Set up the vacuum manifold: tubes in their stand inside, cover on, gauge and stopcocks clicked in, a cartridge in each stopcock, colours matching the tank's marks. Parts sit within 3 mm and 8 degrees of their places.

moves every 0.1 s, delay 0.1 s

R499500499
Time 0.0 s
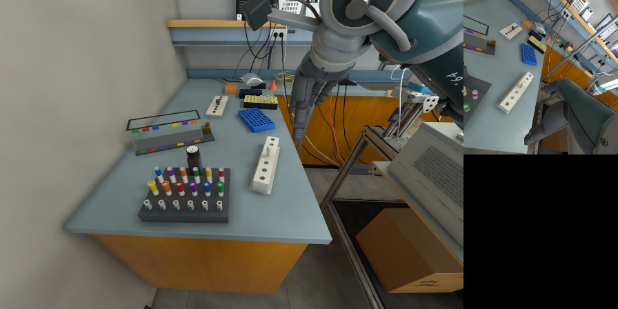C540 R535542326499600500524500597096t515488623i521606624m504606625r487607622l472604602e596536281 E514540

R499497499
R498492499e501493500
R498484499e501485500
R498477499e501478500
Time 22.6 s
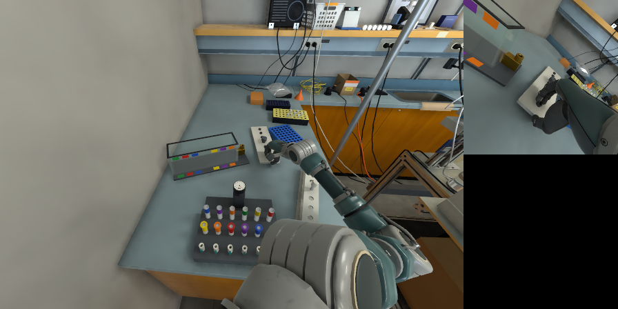C543 R546634386493597522472477593030t515525623i524570625m506571625r490542556l478542551e591607280 E448543

R507500479t501506500r500501500
R505500485t501504500i499497500m500496499r500500501l501500501
R503501490
Rt500505499i499496500m500495499r500499502l501499502
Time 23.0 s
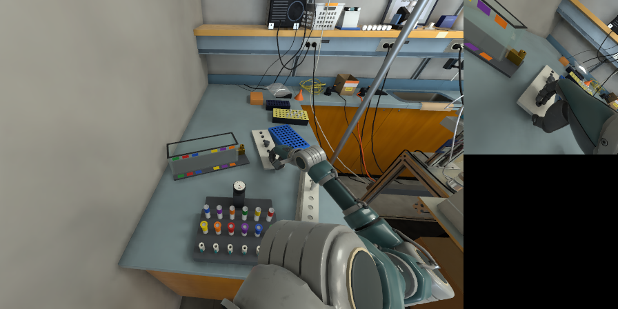C543 R549634379493597522472477593029t515526624i524569625m506571625r490542557l478542551e593607271 E448543

Rt500506499i499495499
Rt500507499i499494499m500494499r500501500
Rt500505499i499495499r500501499l500501499
Rt500503499i500498499m500497499r500500499l500500499
Rt500500499i500501500m500500499r500499500l500499500
Rt500499500m500501500l500499501
Rt500498500i500502500m500502500
Rt500498500i500502500m500503500
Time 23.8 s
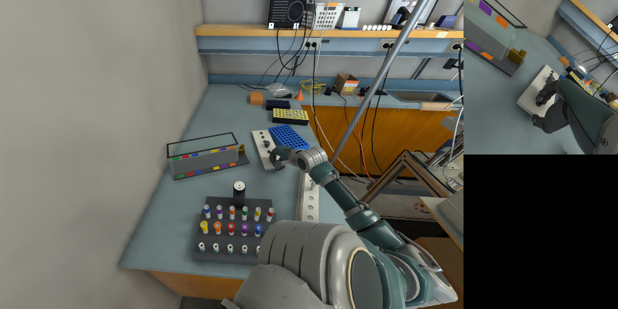C543 R550634378493597522472477593032t515525624i524571625m506572625r490541558l478540553e593607270 E448543

Rt500497500i500503500m500503500
Rt500492500i499508500m500508500r500500502l501500502
Rt500492500i499508500m500509500l500500502
Ri499507500m500505500r500499506
Ri500502500m500499500l500500502
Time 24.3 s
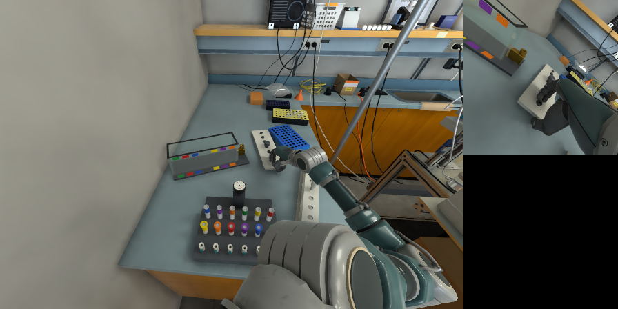C543 R550635378493597522472477593047t515517624i524579625m506581625r490541560l478540555e593607270 E448543

Ri500499500r500499505
Rr500500502l500500502
Ri500498500r500500502l500500502
Rr500500501
hold
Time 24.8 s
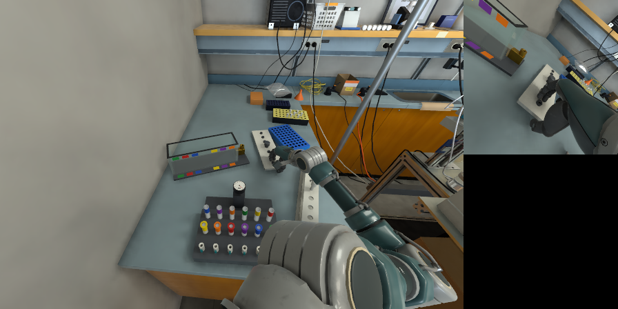C543 R550635378493597522472477593048t515516624i523578625m506579625r490540566l478540558e593607270 E448543

Rl501500501
hold
R498501500
R498501501l500499501
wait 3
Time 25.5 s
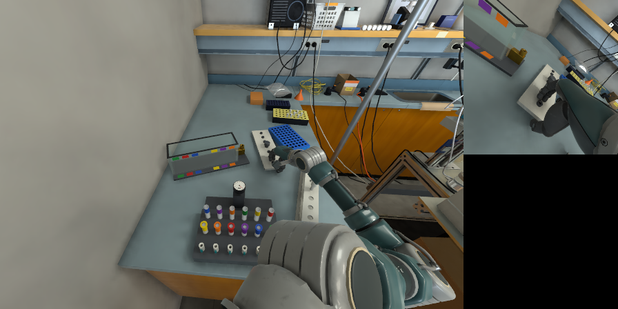C543 R549635378493597522472477593048t515516624i523578625m506579625r490540566l479539559e593607270 E448543

R499499499
R499496499
R499491499e501490502
R499485499e501483502
R499480500e501478502
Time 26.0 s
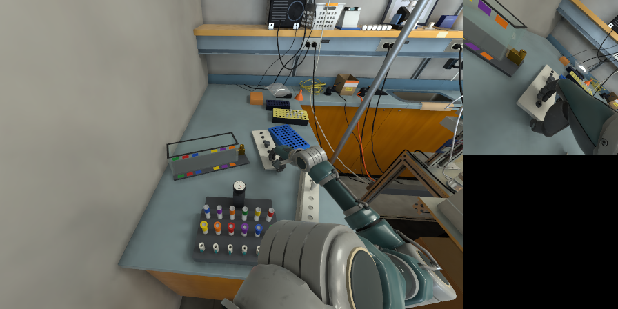C543 R549634378493597522473477593048t515516624i523578625m506579625r490540566l478539559e593606270 E448543

R499476500e501478502
R499474500e501477503
R498476499e500478502
R498478499e500478501
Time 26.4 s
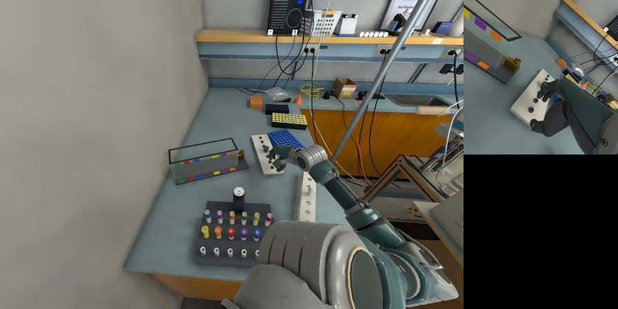C543 R549633378493597522473477593048t515516624i523578625m506579625r490540566l478539559e594606271 E448543

R499478499e500478501
R499478499e500478502
R499479500e500479502
R499480500e499479502
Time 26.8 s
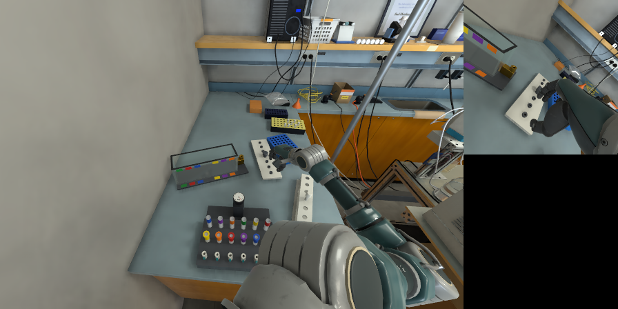C543 R549633378493597522472477593048t515516624i523578625m506579625r490540566l478539559e594606270 E448543

R499479500e499478501
R499476499e500476501
R499476499e500476502
R499477499e500477502
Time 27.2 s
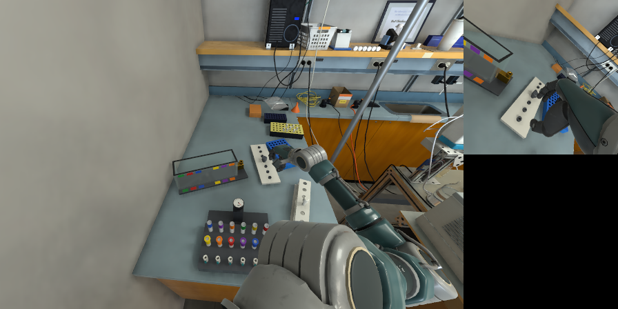C543 R549633378493597522472477593048t515516624i523578625m506579625r490540566l478539559e594606270 E448543

R499477499e500478502
R498478499e500478502
R498479499e500478502
R499479500e500478502
